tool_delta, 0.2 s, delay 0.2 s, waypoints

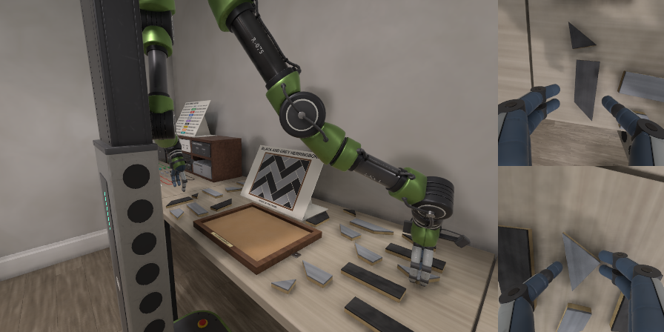R 446 412 550, -2 100 -3, -58 -3 -81, 51, tips 0 -35 146, 12 33 147, -12 33 147. L -348 346 1126, -3 99 12, 64 11 -76, 59, tips 0 39 145, 12 -38 146, -12 -38 146. Base. Camera 1235, 0 21 98, 100 1 0

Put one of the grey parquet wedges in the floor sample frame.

R500500500500500500488t500507500i500492500m500493500 L500500500500500500499t500500500i500500500m500500500 B500500501
